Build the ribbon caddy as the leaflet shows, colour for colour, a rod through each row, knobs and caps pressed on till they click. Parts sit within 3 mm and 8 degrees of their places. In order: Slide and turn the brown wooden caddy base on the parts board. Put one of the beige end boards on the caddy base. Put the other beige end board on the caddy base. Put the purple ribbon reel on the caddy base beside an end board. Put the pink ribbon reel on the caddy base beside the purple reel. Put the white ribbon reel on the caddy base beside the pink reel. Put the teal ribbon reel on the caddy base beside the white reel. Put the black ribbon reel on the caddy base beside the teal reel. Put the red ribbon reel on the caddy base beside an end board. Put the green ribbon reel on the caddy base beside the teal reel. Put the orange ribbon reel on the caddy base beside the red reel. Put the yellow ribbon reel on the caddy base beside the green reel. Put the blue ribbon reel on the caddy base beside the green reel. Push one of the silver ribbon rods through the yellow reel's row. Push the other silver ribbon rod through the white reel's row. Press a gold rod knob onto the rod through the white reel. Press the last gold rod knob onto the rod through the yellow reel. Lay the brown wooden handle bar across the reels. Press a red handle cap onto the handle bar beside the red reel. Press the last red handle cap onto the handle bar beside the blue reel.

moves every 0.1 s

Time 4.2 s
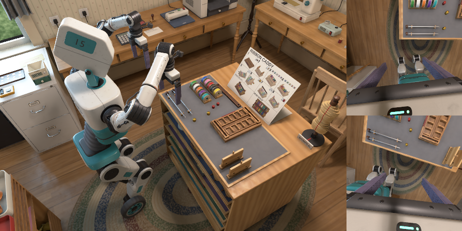C549 R484725474500600500560500420128e458680407 L441727549500600500560500420128e388693589

hold
R500497500 L500497500
R500491500e500491500 L500491500e500491500
R500483500e500482500 L500483500e500482500
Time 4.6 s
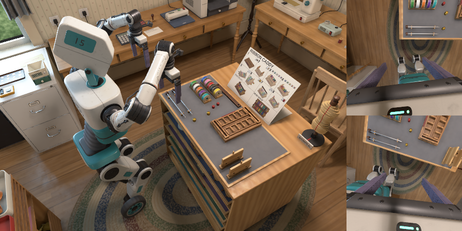C549 R484723474500600500560500420128e457678407 L441725549500600500560500420128e388692588

R500476500e500478500 L500477500e500478499
R500475500e499478501 L500475500e500478498
R500478500e500479501 L500478500e500479499
R500480500e500480500 L500480500e500480500
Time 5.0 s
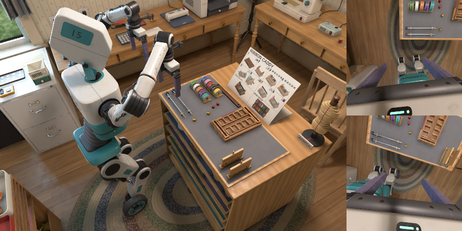C549 R484711474500600500560500420128e457668407 L441714549500600500560500420128e388682588

R500483500e501481499 L500482500e500481501
R500488500e501483498 L500488500e500484503
hold
hold
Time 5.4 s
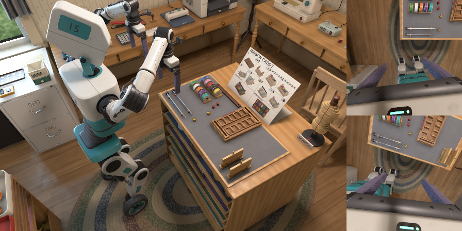C549 R484707474500600500560500420128e458662407 L441710549500600500560500420128e388675589

L500500500
hold
hold
R500500500 B500500499
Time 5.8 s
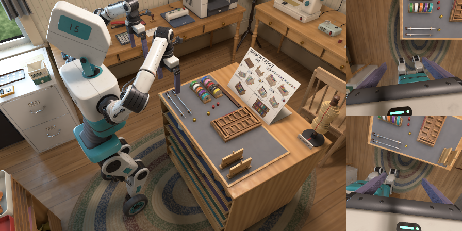C549 R484707474500600500560500420128e458662407 L441710549500600500560500420128e388676589

B500500495
B500500488
B500500480
R500500499 B500500472
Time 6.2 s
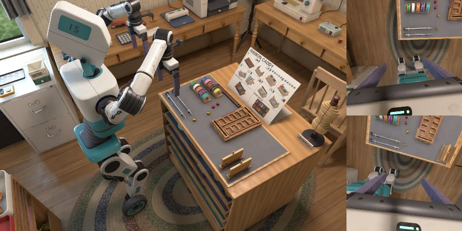C549 R484707471500600500558500418128e455662404 L443710546500600500557500418128e391676588

B500500465
L501500499 B500500459
B500500453
B500500447
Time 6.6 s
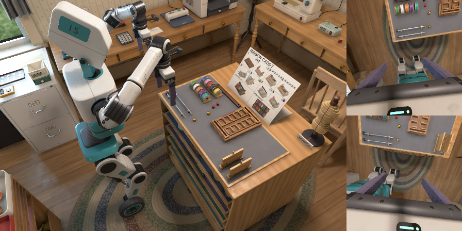C549 R481707455500600500545500411128e444662394 L451710536500600500545500411128e404676585

R500500499 B500500441
B500500436
B500500431
B500500427
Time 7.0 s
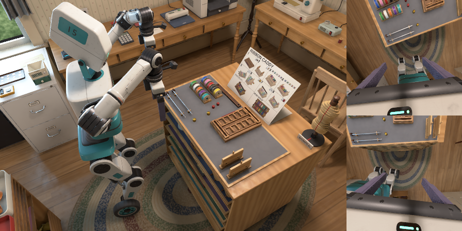C549 R473708434500600500526500404128e426662382 L460710519500600500526500403128e423676577

B500500424
B500500422
B500500420
B500500418
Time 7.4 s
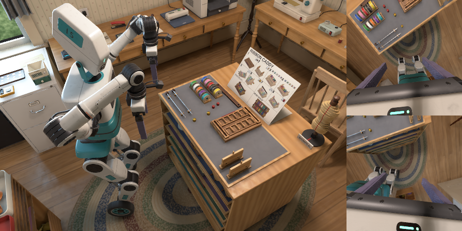C549 R458708411500600500502500400128e400662373 L466710497500600500502500400128e444676563

B500500417
R499500500 B500500418
B500500418
B500500419
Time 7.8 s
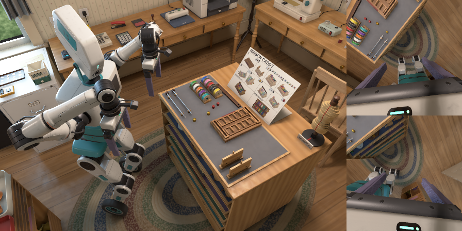C549 R437708393500600500477500403128e371662370 L467710473500600500477500403128e462676542

B500500421
B500500424
B500500427
B500500431
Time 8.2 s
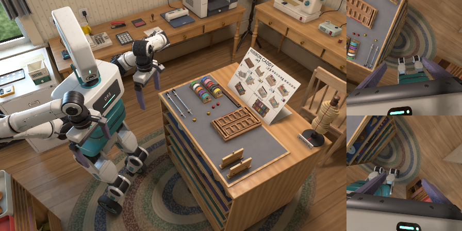C549 R417708382500600500458500409128e345662373 L463710455500600500458500409128e473676520

B500500436
B500500441
B500500446
R501499500 B500500451
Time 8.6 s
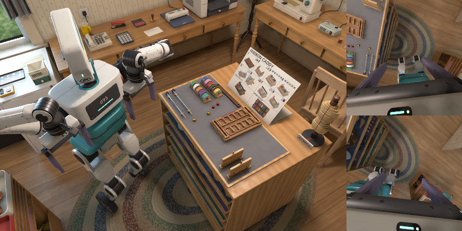C549 R395708375500600500440500420128e325662381 L455710437500600500440500420128e478676501

B500500457
B500500464
B500500472
B500500479
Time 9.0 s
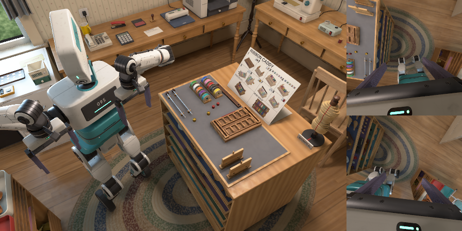C549 R385707374500600500433500426128e314662387 L450710430500600500433500426128e480676489

L501500501 B500500486
R501500500 B500500493
B504500501
B512500508
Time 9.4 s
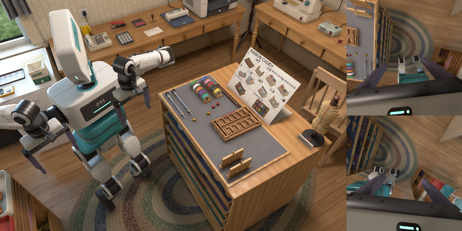C549 R384707373500600499431500427128e312662388 L450710428500600500431500427128e480676487

B524500515
B535501522
R503501499 B545501528
L502501500 B552501532
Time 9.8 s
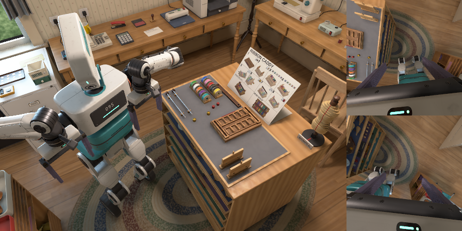C549 R401707364500600499436500423128e329662375 L463710423500600500436500423128e491676484

B558502536
B562503539
B565503541
B565502541
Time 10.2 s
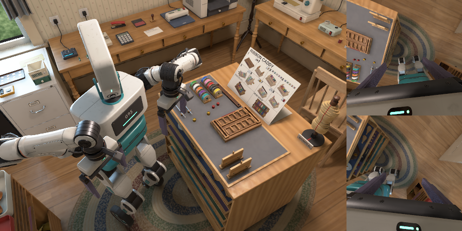C549 R440707350500600500447500415128e363662353 L494710416500600500446500416128e511676480

B563502539
B559502537
B553502533
B545501529
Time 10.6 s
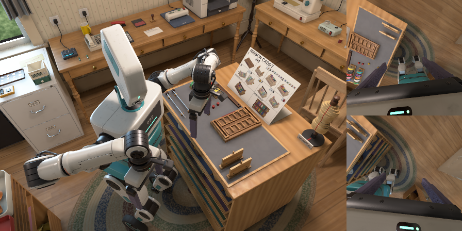C549 R471707342500600500455500411128e398662336 L518710413500600500455500411128e530676479

B536501523
R498500500 B527501517
R498500500 L498499500 B516500510
hold
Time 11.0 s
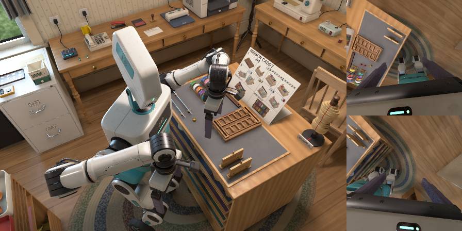C549 R488708339499600500460499408128e415662329 L531710413499600500460500408128e539676479

hold
hold
hold
hold
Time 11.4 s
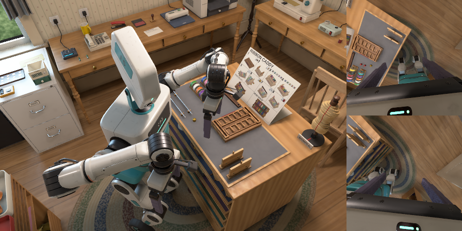C549 R487708339500600500460500408128e415662329 L530710413500600500460500408128e539676479

R500500500
hold
hold
hold
L507511512500503500460e504501518
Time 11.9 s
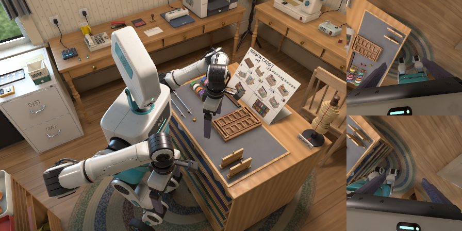C549 R487707339500600500460500408128e415662329 L530710413500600500460500408128e539676479

L515523525500506500460e506502536
L521531534500508500460e504502548
L523536538500509500500e506510549
L523537540500509500500e509522547
